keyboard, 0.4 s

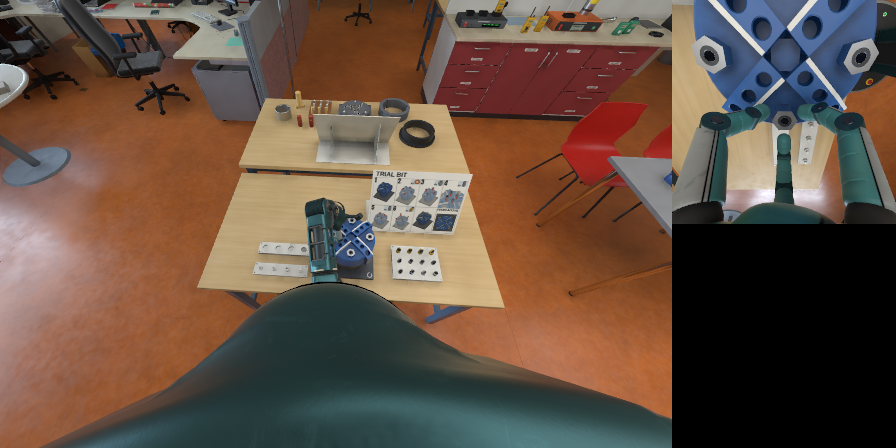R -12 757 428, 0 100 -1, -55 -1 -84, 39, tips 0 -28 153, 24 14 152, -24 14 153. Camera 961, 0 85 53, 100 0 0

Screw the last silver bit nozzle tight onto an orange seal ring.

> f4 q14 x1
